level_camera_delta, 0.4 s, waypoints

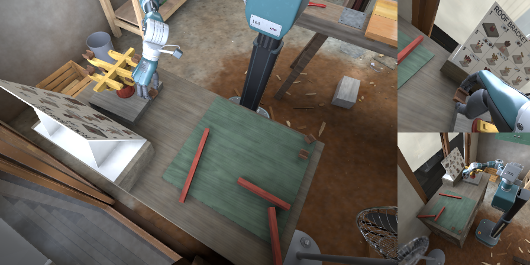R -189 667 534, 0 100 0, -55 0 -84, 30, tips 15 24 124, 24 68 125, 7 68 125, -10 42 56, -22 41 51. Base. Camera 1707, 0 88 47, 100 0 0

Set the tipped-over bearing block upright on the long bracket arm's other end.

R455444566500488499485t501511498i499494499m500494498r500502499l500500500 B500500500
